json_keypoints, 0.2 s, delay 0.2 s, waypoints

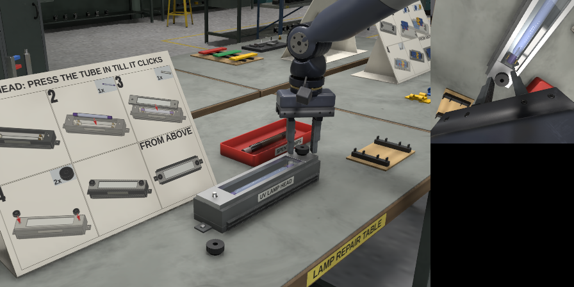R 434 -278 920, 0 0 -100, 99 14 0, 39. Base. Camera 548 700 1316, 7 -93 -37, -100 -7 0
{"arm": {"points": [434.0, -277.7, 1040.1, 405.1, -282.3, 920.1, 463.2, -274.0, 920.1]}, "base": [0.0, 0.0, 0.000]}

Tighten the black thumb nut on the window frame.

{"arm": {"points": [432.8, -277.5, 1040.2, 417.4, -302.4, 920.2, 449.0, -252.9, 920.2]}, "base": [0.4, 0.4, 0.000]}
